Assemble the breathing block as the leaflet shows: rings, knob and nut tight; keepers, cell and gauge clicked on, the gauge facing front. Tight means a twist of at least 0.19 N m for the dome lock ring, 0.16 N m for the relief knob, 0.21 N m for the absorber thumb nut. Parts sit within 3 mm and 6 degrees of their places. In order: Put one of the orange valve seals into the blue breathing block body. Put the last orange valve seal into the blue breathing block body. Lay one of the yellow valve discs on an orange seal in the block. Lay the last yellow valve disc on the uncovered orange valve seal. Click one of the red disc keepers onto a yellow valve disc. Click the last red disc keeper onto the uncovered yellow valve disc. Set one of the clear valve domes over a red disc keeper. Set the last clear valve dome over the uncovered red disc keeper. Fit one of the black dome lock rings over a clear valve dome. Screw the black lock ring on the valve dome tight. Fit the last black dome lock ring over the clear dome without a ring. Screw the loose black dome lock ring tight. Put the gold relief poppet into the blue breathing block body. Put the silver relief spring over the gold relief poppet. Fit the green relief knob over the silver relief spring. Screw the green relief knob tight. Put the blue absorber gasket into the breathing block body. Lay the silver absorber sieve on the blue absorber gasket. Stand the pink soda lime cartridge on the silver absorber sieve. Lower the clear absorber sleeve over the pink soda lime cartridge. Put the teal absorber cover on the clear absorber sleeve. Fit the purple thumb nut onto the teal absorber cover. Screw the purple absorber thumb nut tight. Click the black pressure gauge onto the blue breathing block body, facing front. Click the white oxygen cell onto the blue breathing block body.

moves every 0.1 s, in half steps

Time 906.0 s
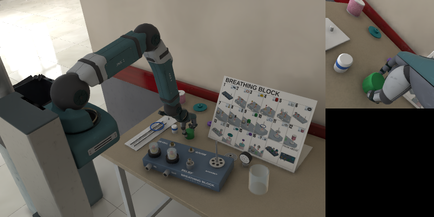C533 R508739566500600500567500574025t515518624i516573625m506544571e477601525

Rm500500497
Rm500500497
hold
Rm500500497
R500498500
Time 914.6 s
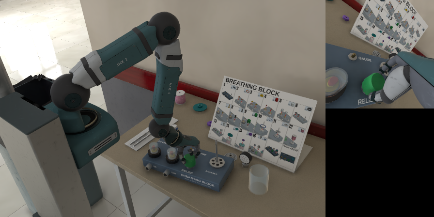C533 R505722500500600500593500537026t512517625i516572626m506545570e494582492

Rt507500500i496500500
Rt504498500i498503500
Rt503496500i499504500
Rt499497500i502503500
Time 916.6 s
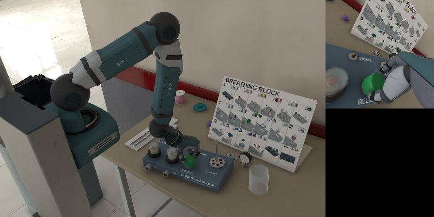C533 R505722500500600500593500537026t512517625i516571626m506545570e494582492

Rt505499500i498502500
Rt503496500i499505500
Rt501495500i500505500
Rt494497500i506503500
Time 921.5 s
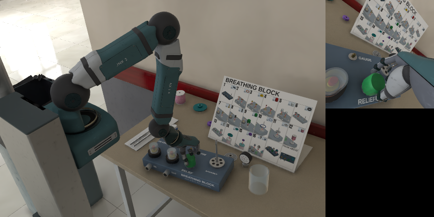C533 R505722500500600500593500537017t496523625i534566626m506545570e494582492

Rt508507500i494492498
Rt509506500i494493498
Rt510505500i493493498
Rt511505500i492494498
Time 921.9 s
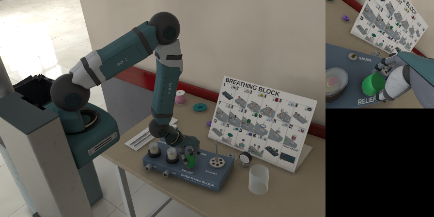C533 R505722500500600500593500537019t499522624i531567626m506545570e494582492

Rt513505499i491494498
Rt513506499i490493498
Rt514507499i491492498
Rt512509499i492491498
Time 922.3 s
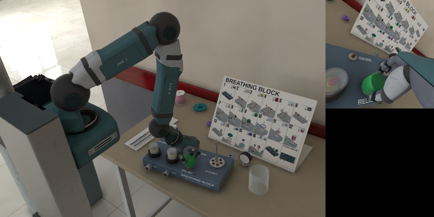C533 R505722500500600500593500537026t511517625i519571626m506545570e494582492

Rt510510498i495491498
Rt505499500i497501500
Rt503496500i499504500
Rt501496500i499504500
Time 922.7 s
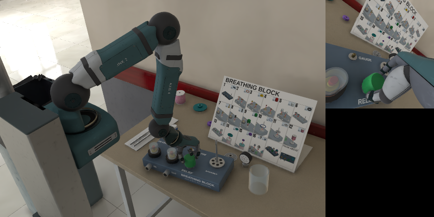C533 R505722500500600500593500537030t517515625i514574626m506545570e494582492

Rt495497500i504503500
Rt487500500i513500500
Rt481505500i519495500
Rt482508500i517493500
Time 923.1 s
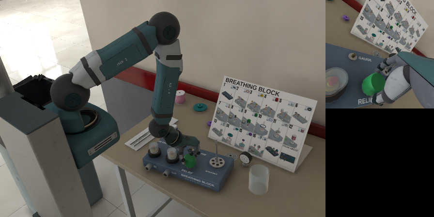C533 R505722500500600500593500537029t502515625i529574626m506545570e494582492

Rt491509500i509491500
Rt500511500i500490499
Rt506512500i495489498
Rt508508500i494491498
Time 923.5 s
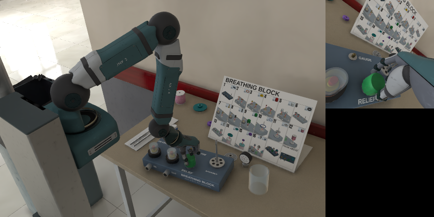C533 R505722500500600500593500537016t497524625i533566626m506545570e494582492

hold
Rt507506500i495493498
Rt507506500i495493498
Rt508506500i495493498
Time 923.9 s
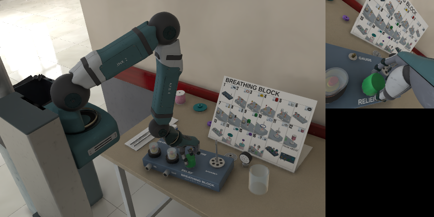C533 R505722500500600500593500537018t499522625i531567626m506545570e494582492

Rt508506500i495493498
Rt508506500i495493498
Rt508507500i495493498
hold
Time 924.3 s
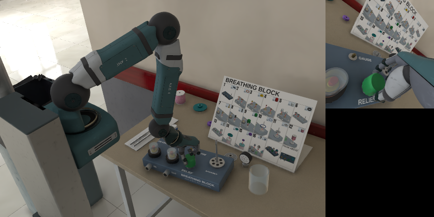C533 R505722500500600500593500537021t501521625i528568626m506545570e494582492

Rt501500500i499501500
Rt499498500i501503500
Rt498496500i502504500
Rt498497500i503502500
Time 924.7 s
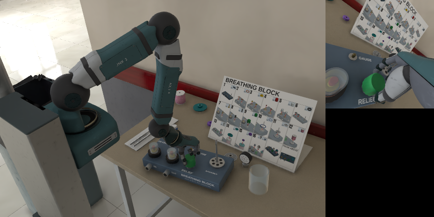C533 R505722500500600500593500537025t500518625i529572626m506545570e494582492

Rt497499500i504500500
Rt495502500i505498500
Rt495504500i505497500
Rt497505500i502496500
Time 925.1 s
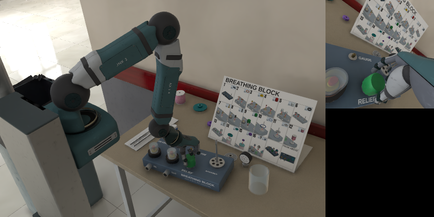C533 R505722500500600500593500537023t495519625i535570626m506545570e494582492

Rt502507500i499493499
Rt506510500i495490498
Rt507511500i494490498
Rt508507500
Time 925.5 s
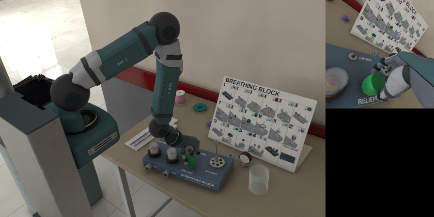C533 R505722500500600500593500537016t496524625i533566626m506545570e494582492

R500500500
Ri495492498
hold
hold
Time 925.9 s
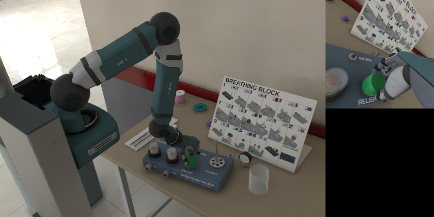C533 R505722500500600500593500537017t498523624i532566626m506545570e494582492

Rt507507500i496493498
hold
hold
hold
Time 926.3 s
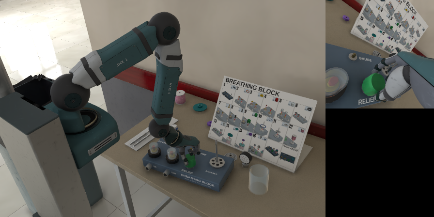C533 R505722500500600500593500537018t498523624i532567626m506545570e494583492

Rt504507500i498493499
Rt500501500i501499499
Rt497497500i503503500
Rt499496500i501504500
Rt504494500i495506500
Rt512493500i488507500
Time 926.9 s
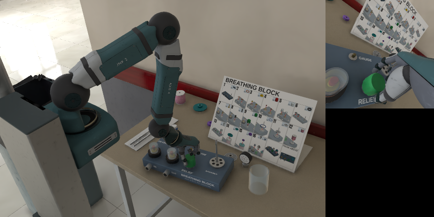C533 R505722500500600500593500537025t499518624i530572625m506545570e494582492

Rt516494500i484506500
Rt499500500i501500500
Rt499501500i502500500m500500502
Rt505501500i496502500m500499504
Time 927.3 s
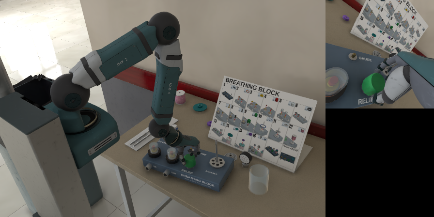C533 R505722500500600500593500537029t505515625i525575626m506544571e494582492

Rt511500500i491504500
Rt509499500i492503500
Rt503506500i496496500
Rt501501500
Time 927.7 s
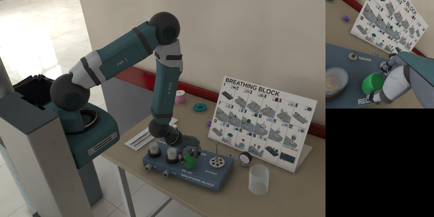C533 R505722500500600500593500537029t514516625i515576626m506544574e494582492

Ri499495500
Ri500493500
Ri500496500
Rt501506499i501495499
Rt501511499i501493498m500500497
Rt501512499i501491498
Rt501512498i501490498m500500497
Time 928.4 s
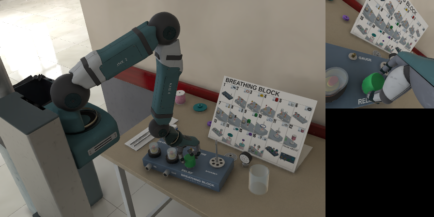C533 R505722500500600500593500537026t514516625i515573625m506544572e494582492

Rm500500497
Rt501511498m500500497
Rt501510499m500500497
hold
Rm500500497
